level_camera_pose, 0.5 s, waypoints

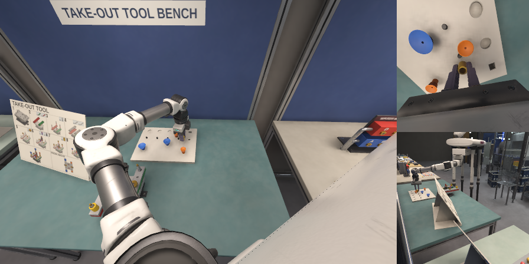R -86 594 567, 0 100 1, 24 -1 97, 19. Base. Camera 628, 0 70 72, 100 0 0
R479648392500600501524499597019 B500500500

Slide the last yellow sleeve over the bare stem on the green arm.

R469633378500600500524500597000
